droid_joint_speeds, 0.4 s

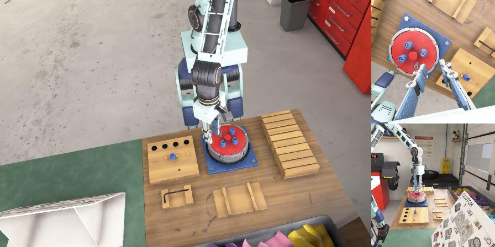R joints -22 30 -38 111 25 47 -75, 477 -67 149, 0 0 -100, 71 -70 0, 33. Torso joints 430. Base. Camera 1024 -134 903, -63 -2 -77, 13 98 -13

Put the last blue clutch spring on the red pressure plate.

[0.66, 0.18, 0.03, -0.22, 0.09, 0.07, -0.63, 0.76, 0.000, 0.000, 0.000, 0.000]
